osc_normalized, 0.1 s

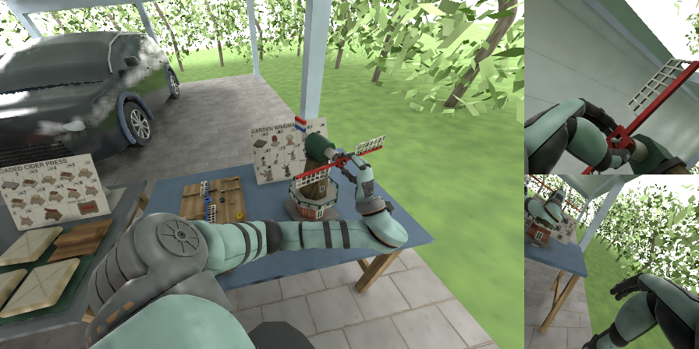R 331 -439 241, 21 35 -91, 87 35 34, 75, tips 13 -4 105, 18 83 105, 4 83 105. L 529 220 356, 34 94 0, 1 0 -100, 27, tips 12 -18 104, 17 -57 105, 3 -58 105. Base. Head 48 36. Camera 112 63 666, 47 60 -65, 74 -67 -9

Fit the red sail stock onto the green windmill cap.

[0.000, 0.000, 0.000, 0.000, 0.000, 0.000, -0.87, 0.000, 0.000, 0.000, 0.000, 0.000, 0.000, 0.000, 0.000, 0.000, 0.005, 0.017, -0.005, 0.000, 0.000, 0.000, 0.69, 0.000, 0.000, 0.000, 0.000, 0.000, 0.000, 0.000, 0.000, 0.000, 0.000, 0.000, 0.000, 0.000, 0.000]
